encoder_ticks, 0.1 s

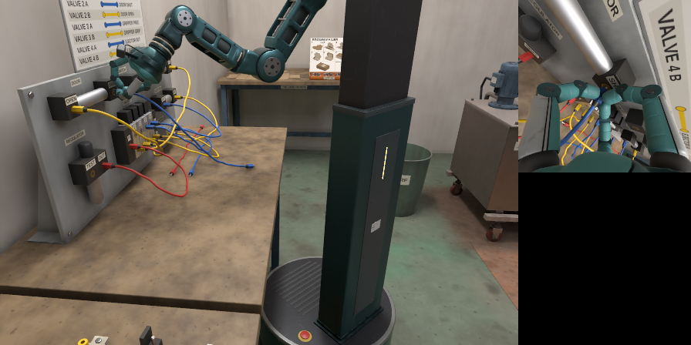R joints -75 28 97 14 -82 79, 275 569 1103, 60 55 -58, 80 -44 41, 10, tips 0 -17 137, 5 3 131, -14 8 136. Torso joints 795. Base. Camera -690 864 1290, 71 -56 -42, -62 -78 -2
1199,2369,3151,2206,1111,2947,10,0,-17,137,5,3,131,-14,8,136,795,0,0,2048

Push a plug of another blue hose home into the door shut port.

1198,2368,3153,2206,1110,2947,15,0,-20,136,7,5,131,-17,10,136,795,0,0,2048
